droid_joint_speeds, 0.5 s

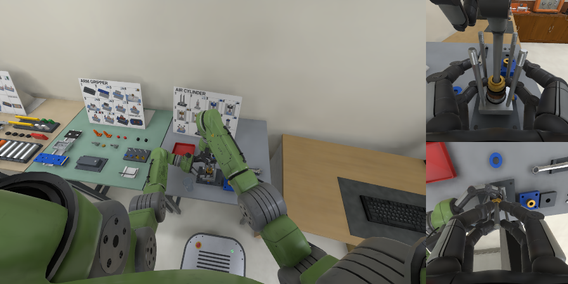R joints -35 1 75 26 134 128 -93, 475 78 183, 0 0 -100, -14 -99 0, 5, tips 19 -10 146, 18 11 147, -18 13 147, -18 -13 147. L joints 19 -3 38 37 115 -128 23, 458 82 100, 0 -97 -26, -100 0 0, 74, tips 18 45 147, 18 -45 147, -18 -22 147, -18 22 147. Torso joints 815. Base. Camera 106 12 832, 58 8 -81, 14 -99 0

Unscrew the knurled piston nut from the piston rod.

[0.02, -0.09, -0.10, 0.29, -0.11, 0.16, 1.11, 0.96, 0.000, 0.000, 0.000, 0.000, 0.000, 0.000, 0.000, -0.004, -0.002, 0.000, 0.005, -0.001, 0.00, 0.00, 0.00, 0.00, 0.00, 0.00, 0.00, 0.41, 0.000, 0.000, 0.000, 0.000, 0.000, 0.000, 0.000, 0.000, 0.000, 0.000, 0.000, 0.000, 0.000, 0.000, 0.000, 0.000]
